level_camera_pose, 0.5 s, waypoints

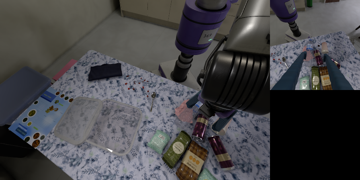R 282 546 206, 32 92 22, 61 -2 -79, 110. Camera 720, -4 85 53, 100 5 0
R570636301532592522561498421110

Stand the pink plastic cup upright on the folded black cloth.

R604644297536587534569500427110
